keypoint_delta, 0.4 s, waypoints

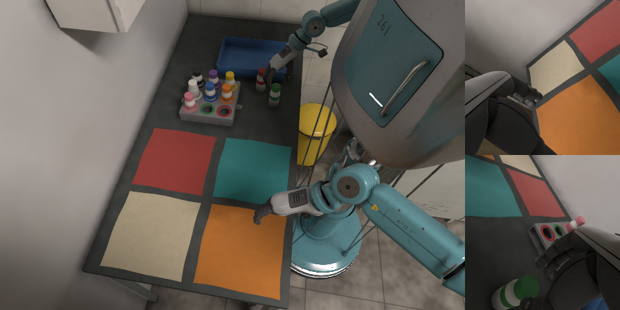R 162 763 805, 0 100 0, -93 0 -37, 45, tips 15 17 124, 21 77 125, 4 77 126. L 119 683 261, 0 100 0, 100 0 3, 96, tips 15 12 123, 21 -106 124, 4 -106 125. Base. Camera 885, 0 84 54, 100 0 0

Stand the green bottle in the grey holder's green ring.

R499526499505500501496500498t500500500i500499500m500499500 L500500500 B500500500
